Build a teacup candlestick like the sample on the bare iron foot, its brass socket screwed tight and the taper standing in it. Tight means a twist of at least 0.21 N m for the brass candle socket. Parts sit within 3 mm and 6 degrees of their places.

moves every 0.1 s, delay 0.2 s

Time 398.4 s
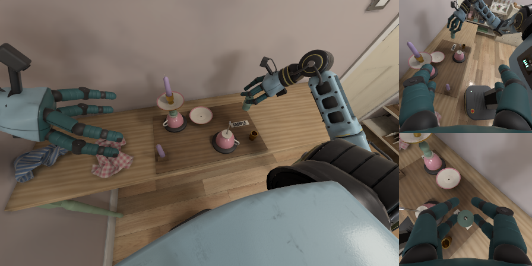C556 R547597364443576532549500587020t519482631i519518631m481521632r481479632e602591283 L455555296577556530544487411112t519566631i519434631m481434631r481566631e386578232

R461468449499473501500m500482494
R462470451499474501500m500482493r500518494
R464473454499476501500m500481493
R470481462499480500500r500519493
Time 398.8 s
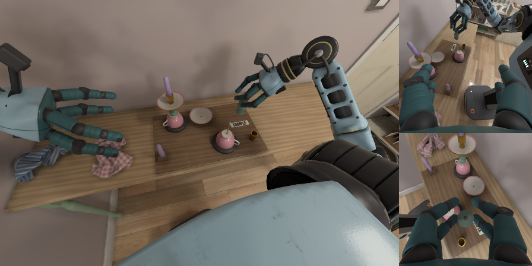C556 R534586347436576513519499598020t519482631i519518631m481521632r481479632e603588286 L455555296577556530544487411112t519566631i519434631m481434631r481566631e386578232

R479491473500485501500m500480493r500520493
R488499483500490501500
R494501491500494501500m500479492r500521492
R497501495
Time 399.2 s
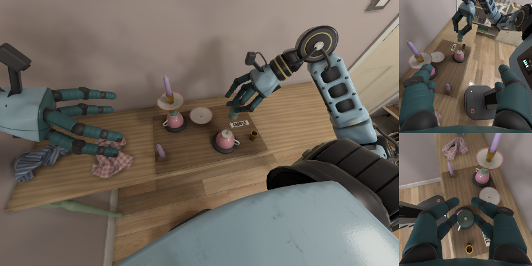C556 R525580336435576500499500600020t519482631i519518631m481521632r481479632e603584291 L455555296577556530544487411112t519566631i519434631m481434631r481566631e386578232

Rr500522492
R500500498500499500500m500478491
Rr500523491
Rm500477491
Rr500524491
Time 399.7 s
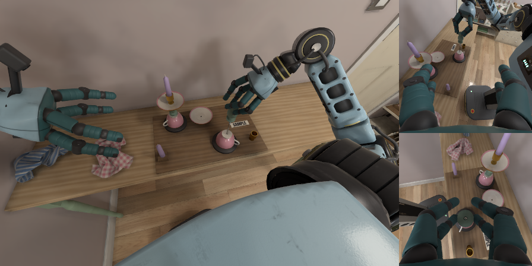C556 R524581334435576497495500600020t519482631i519518631m481521632r481479632e603584291 L455555296577556530544487411112t519566631i519434631m481434631r481566631e386578232

Rm500476490
R500502499r500525490
R500507499500500501500r500526490
R500512499m500475490
R500515498r500527489
R500521498m500474489
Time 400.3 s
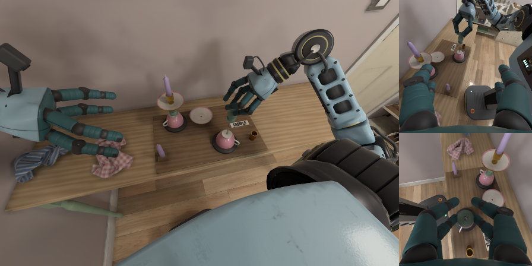C556 R524582334435576497495500600020t519482631i519518631m481521632r481479632e603585291 L455555296577556530544487411112t519566631i519434631m481434631r481566631e386578232

R500530498
R500538499r500528488
R500543499m500473488
R501540499r500529488
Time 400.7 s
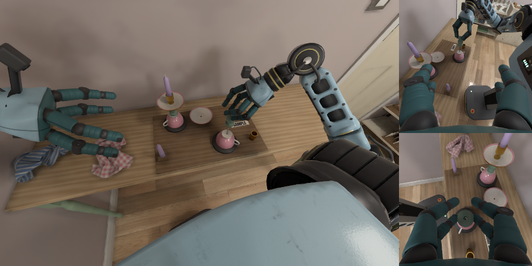C556 R524590334434575497495500600020t519482631i519518631m481521632r481479632e602588287 L455555296577556530544487411112t519566631i519434631m481434631r481566631e386578232

R501533498m500472488
R501523498t500487500i500513500m500484492r500517492
R500514498t500484500i500516500m500490493r500512493
Rm500492494r500509494
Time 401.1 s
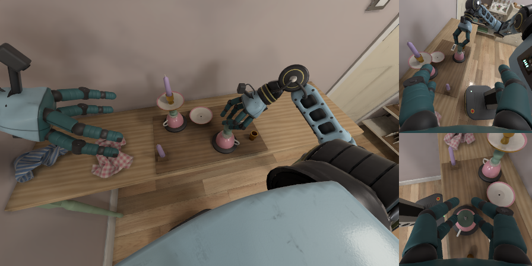C556 R524601334434575496495500600020t519482631i519518631m481521632r481479632e601593280 L455555296577556530544487411112t519566631i519434631m481434631r481566631e386578232

Rm500494495r500507495
Rm500496497r500504496
Rm500498498r500502498
Ri500501500m500500499r500500499
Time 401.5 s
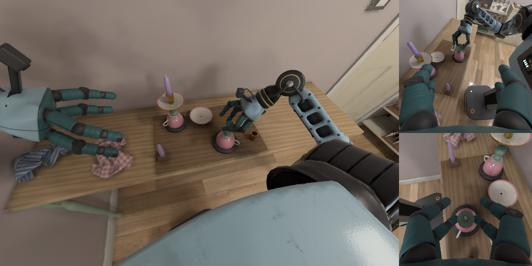C556 R524604334434575497495500600050t519466631i519533631m481522629r481479629e601594278 L455555296577556530544487411112t519566631i519434631m481434631r481566631e386578232

Rm500502500r500498500
Rm500503501r500496501
Rm500505502r500494501
Rm500508502r500491502
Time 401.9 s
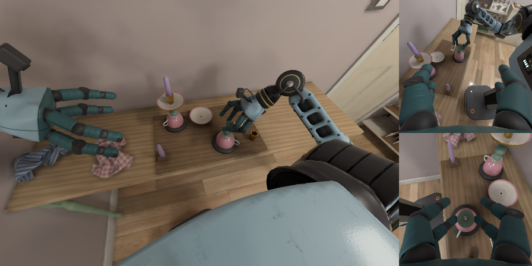C556 R524604334434575497495500600051t519466631i519534631m481524628r481477628e601594278 L455555296577556530544487411112t519566631i519434631m481434631r481566631e386578232

R500498499m500508502r500491502
R499487500500502500500
R498476503500504500500m500504501r500496501
R491467515500508500500
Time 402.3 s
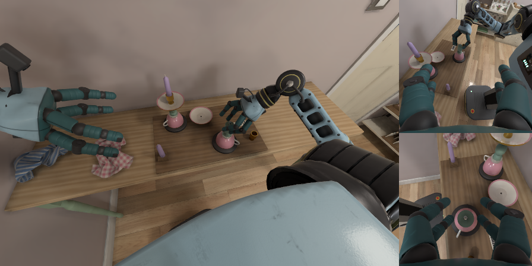C556 R524604334434575497495500600051t519466631i519534631m481531630r481469630e601594278 L455555296577556530544487411112t519566631i519434631m481434631r481566631e386578232

R484467528500511500500t500494500i500506500m500507500r500494500
R476478542500514500500t500482500i500518500m500518500r500482500
R471492550500515500500t500471500i500529500m500529500r500471500
R469507554501515500500t500475500i500527500m500527500r500473500
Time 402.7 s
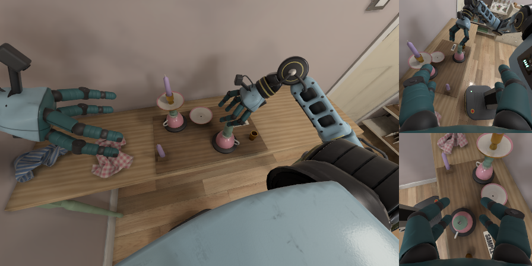C556 R521595340435576502503500600057t519463631i519536631m481536631r481464631e601590285 L455555296577556530544487411112t519566631i519434631m481434631r481566631e386578232

R470519553501515500500t500484499
R473532547501515500500i500509499m500509499r500491499
R476543540501514500500t500498500
R481549528502512500500
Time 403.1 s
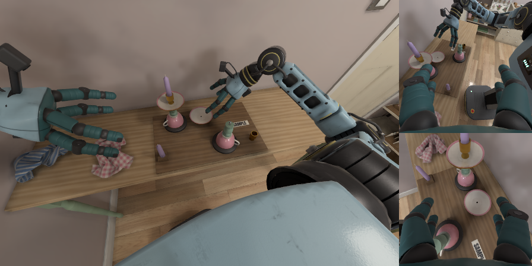C556 R512597356436576511518501598112t519435631i519564631m481564631r481436631e600582299 L455555296577556530544487411112t519566631i519434631m481434631r481566631e386577232

R485550518502510500500
R490543509502508500500
R494533503
R497521500
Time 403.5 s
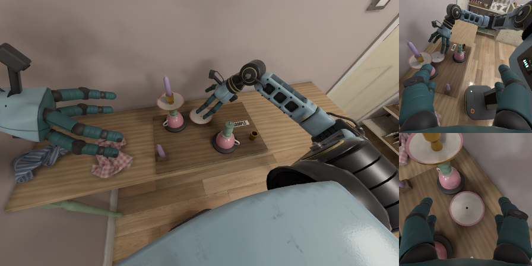C556 R506612366438576519531501595112t519434631i519566631m481566631r481434631e594585303 L456555296577556530544487411112t519566631i519434631m481434631r481566631e386577232

R499511499
R499505499500501500500
hold
hold
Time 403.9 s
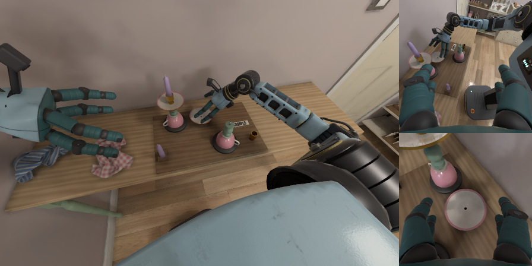C556 R505618367439576522534500594112t519434631i519566631m481566631r481434631e593588302 L456555296577556530544487411112t519566631i519434631m481434631r481566631e386578232

hold
R496506500
R491514502e489512501
R487521504
R485523505
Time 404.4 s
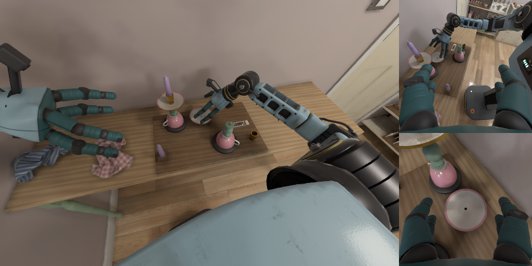C556 R505619367439576522534500594112t519434631i519566631m481566631r481434631e593589302 L455555296577556530544487411112t519566631i519434631m481434631r481566631e386578232

R486521504
R488516502t500505500i500495500m500494500r500506500
R493511501
R496506500t500505500i500495500
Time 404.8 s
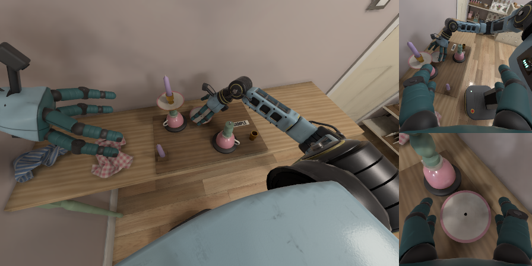C556 R501625368439576522534500594112t519434631i519566631m481566631r481434631e588593302 L456555296577556530544487411112t519566631i519434631m481434631r481566631e386577232

Rt500504500i500495500m500500501r500501500
Rt500507502i500488503m500487504r500513504
Rt500518503i500472504m500469504r500531504
Rt500527503i500458501m500453501r500547501
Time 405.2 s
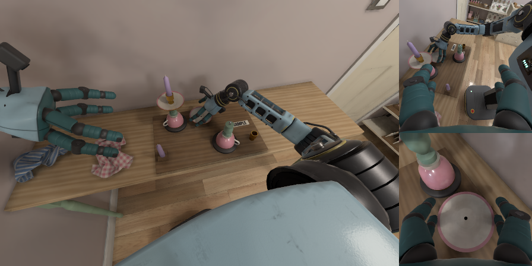C556 R499629369439576522534500594104t519440631i519560631m481563630r481438630e586594303 L456555296577556530544487411112t519566631i519434631m481434631r481566631e386577232

Rt500522501i500465499m500455500r500544500
Rt500486497i500519496m500497499r500502500
Rr500502500
Rm500496499r500503500
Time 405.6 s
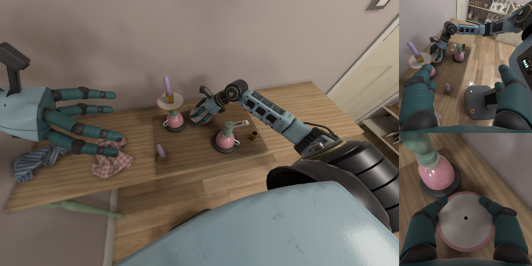C556 R499629369439576522534500594045t519464635i519526634m481560632r481440631e586594303 L455555296577556530544487411112t519566631i519434631m481434631r481566631e386577232

R501498499r500505500
R505486497m500494501r500506500
R511472495501499500500m500493502r500507501
R519455491501498500500m500492502r500507502
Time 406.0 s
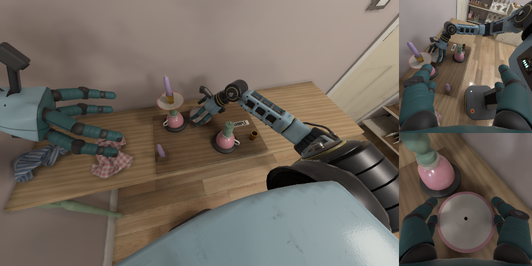C556 R499629369439576522534500594097t519442631i519555632m481562629r481438630e586594303 L456555296577556530544487411112t519566631i519434631m481434631r481566631e386577232

R524444487500497500500r500508502e524476499
R528437483500497500500m500491503e526472497
R529435479499496500500m500490503r500509503e528471494
R531438473499496500500r500510503e527473489
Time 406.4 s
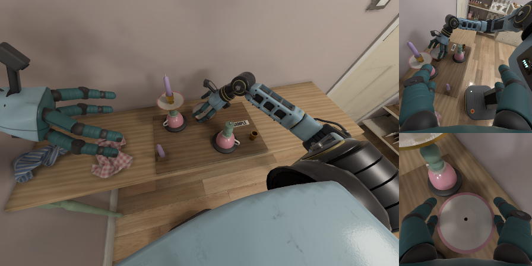C556 R503618367439576522533499594100t519442631i519557631m481561629r481439630e592589302 L456555296578556530544487411112t519566631i519434631m481434631r481566631e386577232

R531442465499495500500m500489503e524482483
R531453454499494500500r500511503e518499473
R530465445500494500500m500501500r500499500
R528479440500494500500m500505499r500495499
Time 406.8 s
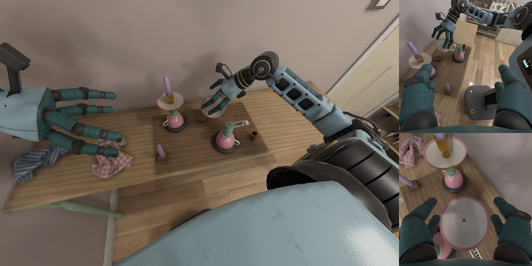C556 R512599360438576520530500595100t519442631i519558631m481555632r481445632e600581299 L455555296578556530544487411112t519566631i519434631m481434631r481566631e386578232

R525490442499495499500
R519500454499496499500m500504499
R513506468
R507507482499498499500
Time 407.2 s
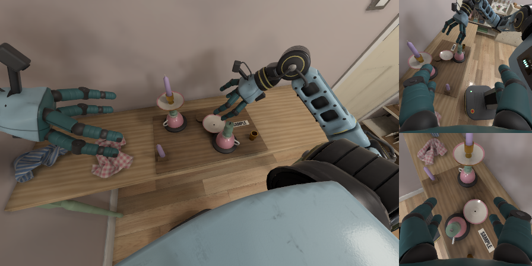C556 R520590345436575517525499597100t519442631i519558631m481555632r481445632e603588287 L455555296578556530544487411112t519566631i519434631m481434631r481566631e386578232

R503506491
hold
hold
hold
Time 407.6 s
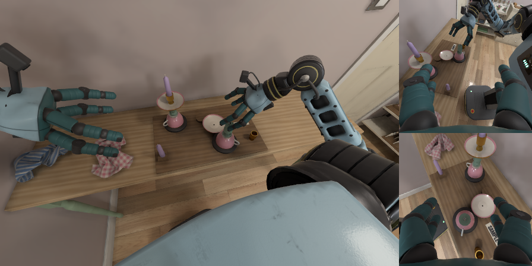C556 R524591335436576515522499597100t519442631i519558631m481557631r481443631e602592279 L455555296577556530544487411112t519566631i519434631m481434631r481566631e386578232

hold
R499493503499502498500
R496488511499504496500t500494500i500507500m500507500r500493500
R491495525498508493500t500492500i500508500m500509500r500491500
R486509538497511490500i500507500m500507500
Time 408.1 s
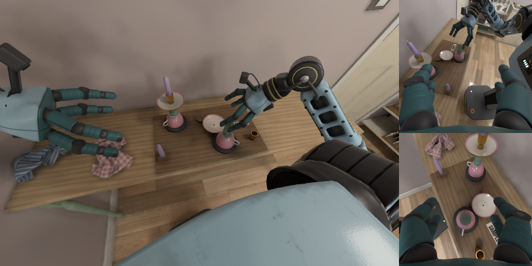C556 R524592335437576514522500597100t519442631i519558631m481558631r481443631e602592280 L455555296577556530544487411112t519566631i519434631m481434631r481566631e386578232

R484525545497513489500
R484537545497514489500
R488547539497514490500
R491553531498513491500e493480526
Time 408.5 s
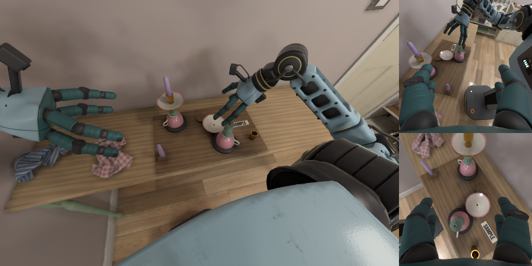C556 R521593345445582517531501595112t519434631i519565631m481566631r481434631e605581292 L455555296577556530544487411112t519566631i519434631m481434631r481566631e386577232

R494555521498511493500
R496552513499508494500
R496543506499505496500
R498532502499504497500
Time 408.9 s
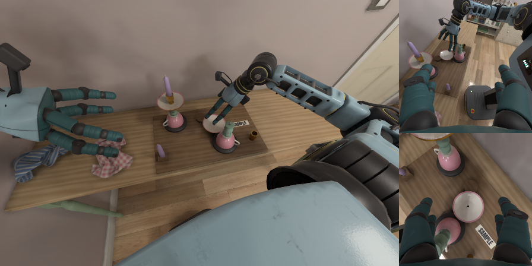C556 R517608356457588520544501590112t519434631i519566631m481566631r481434631e603572302 L455555296577556530544487411112t519566631i519434631m481434631r481566631e386577232

R498519500
R499510499
hold
hold
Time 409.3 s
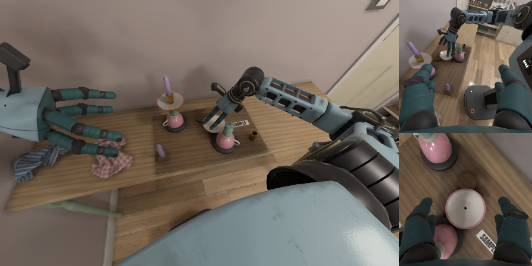C556 R517620358461590521549501587112t519434631i519566631m481566631r481434631e600576303 L455555296577556530544487411112t519566631i519434631m481434631r481566631e386577232

hold
hold
R498508499
R496516501
R493524502
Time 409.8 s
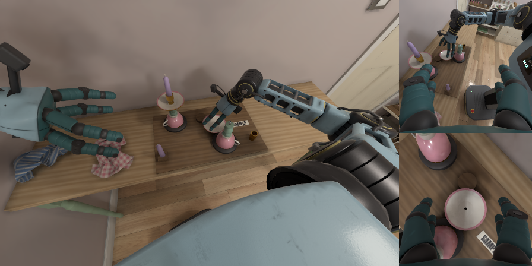C556 R516621358462590521549500587112t519434631i519566631m481566631r481434631e600577303 L455555296577556530544487411112t519566631i519434631m481434631r481566631e386577232

R492527503
R493525502
R494521501t500505500i500495500m500495500r500505500
R497513500
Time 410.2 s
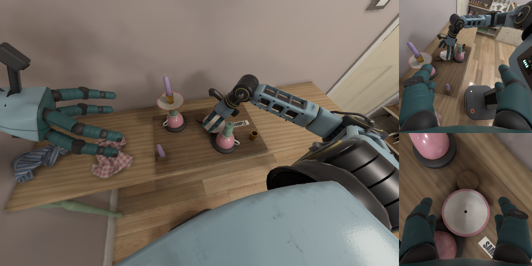C556 R515627359462590521549501587112t519434631i519566631m481566631r481434631e598581303 L455555296577556530544487411112t519566631i519434631m481434631r481566631e386577232

R498507500i500495500
Rt500504500i500496500m500501500r500504500
Rt500503501i500495502m500495502r500505502
Rt500514503i500478504m500477504r500522504
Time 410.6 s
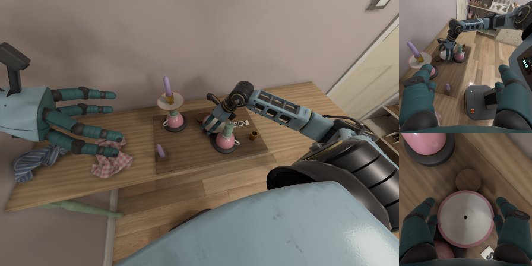C556 R513633359462590521549500587106t519439631i519561631m481562631r481437631e596584302 L456555296577556530544487411112t519566631i519434631m481434631r481566631e386577232

R500500499t500526503i500459501m500456502r500542503
Rt500534500i500448494m500443496r500556497
Rt500524499i500461493m500446497r500554498
Rt500479496i500524495m500499498r500503499
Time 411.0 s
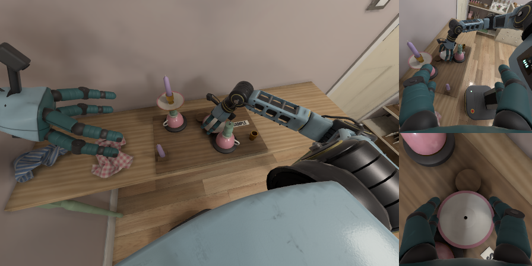C556 R513633360462590521549500587076t519452634i519543635m481560632r481440632e596584303 L455555296577556530544487411112t519566631i519434631m481434631r481566631e386577232

Rt500470497i500531494
Rt500473497i500536492m500500498r500505499
Rt500489498i500516496r500506500
R500497500i500502500m500496501
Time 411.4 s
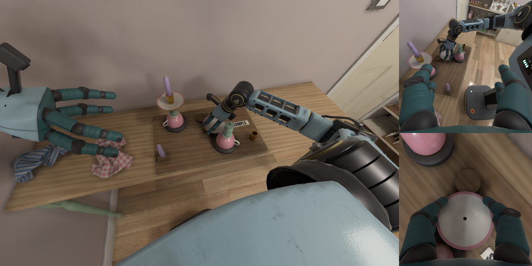C556 R513633360462590521549500587061t519461634i519538634m481559631r481438631e596584302 L456555296577556530544487411112t519566631i519434631m481434631r481566631e386577232

R499486502501498500500t500499500i500495502m500495501r500506501
R499471504501496500500i500495502m500494502r500506501
R498453505500493500500m500493502
R498441503500491500500r500507501e496487515
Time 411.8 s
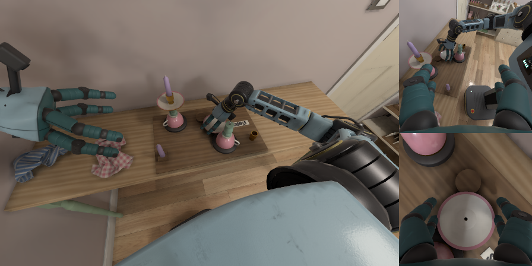C556 R513632360462590521549500587104t519442631i519561630m481562629r481440630e596584302 L455555296577556530544487411112t519566631i519434631m481434631r481566631e386577232

R500433498500488500500m500492502r500507502e498484514
R503430490500486500500m500491502e500482512
R509433479500484500500m500490503r500508503
R514439467500483500500
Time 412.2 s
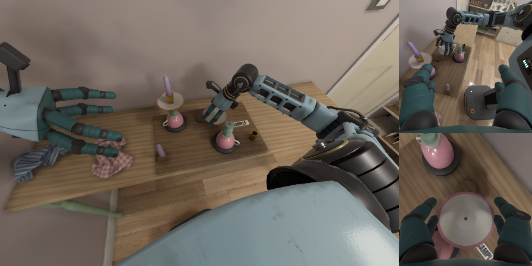C556 R513617361460590518541500591101t519442631i519559631m481562630r481440630e596579306 L456555296577556530544487411112t519566631i519434631m481434631r481566631e386577232

R519449455500482500500m500490503r500509503e524468487
R521458446499481500500m500490503e523480480
R521470443499480500500m500489503r500510503e516504476
R521482446499481499500r500511502
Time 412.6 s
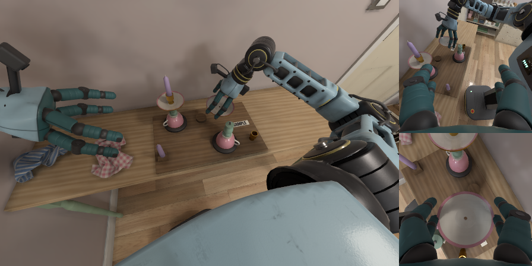C556 R515599355458590513528499596101t519442631i519558631m481561630r481440630e600571306 L456555296578556530544487411112t519566631i519434631m481434631r481566631e386577232

R517497460499485499500m500488502
R511508476499490499500r500512502
R505511488499494499500
Rm500488502r500513502
